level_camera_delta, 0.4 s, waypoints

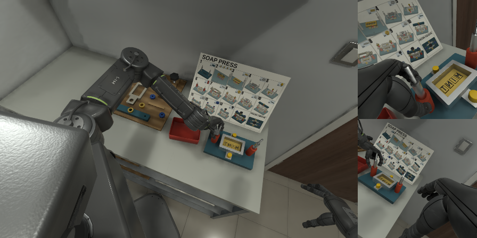R 375 503 52, -21 96 19, 31 -12 94, 81, tips 13 -10 103, 18 89 104, 3 90 105, -11 90 102, -24 88 86. L 201 654 359, 30 93 -23, -60 0 -80, 41, tips 13 -12 104, 20 -67 105, 5 -66 105, -9 -33 54, -18 -33 49. Base. Camera 753, 3 83 55, 100 -4 0

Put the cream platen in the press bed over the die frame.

R500500500t500500500 L395495605505452511499t500502500i500498500m500498500r500500501l501500500 B500500500
